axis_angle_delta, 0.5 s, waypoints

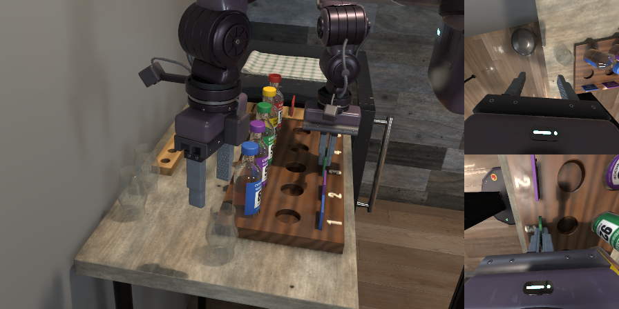R 309 -20 915, 0 0 -100, 100 1 0, 3. L 473 353 1056, 0 0 -100, -27 -96 0, 66. Base. Camera 351 894 1414, 15 -86 -49, -98 -19 4

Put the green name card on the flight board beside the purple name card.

right position: 0.1 0.0 -0.6; rotation: 0.23 -0.94 0.26 0.1; gripper: 2.3
left position: 0.0 0.0 0.0
